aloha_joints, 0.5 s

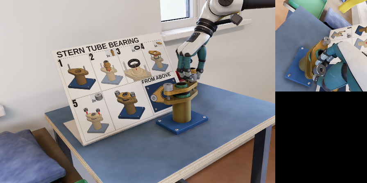R joints -11 62 116 79 -59 -33, 376 -349 144, 0 0 -100, 63 77 0, 19, tips 15 28 124, 24 62 125, 6 63 126, -10 43 56, -22 42 51. Torso joints 457. Base. Camera 246 401 383, 37 -86 -34, -93 -37 -9
[-0.200, 1.080, 2.018, 1.377, -1.032, -0.584, 0.20, 0.015, 0.028, 0.124, 0.024, 0.062, 0.125, 0.006, 0.063, 0.126, -0.010, 0.043, 0.056, -0.022, 0.042, 0.051, 0.457, 0.000, 0.000, 0.000]

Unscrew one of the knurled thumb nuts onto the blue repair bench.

[0.017, 0.936, 1.864, 1.509, -1.416, -1.022, 0.05, 0.015, 0.044, 0.120, 0.023, 0.055, 0.123, 0.006, 0.055, 0.123, -0.010, 0.043, 0.055, -0.021, 0.042, 0.051, 0.457, 0.000, 0.000, 0.000]
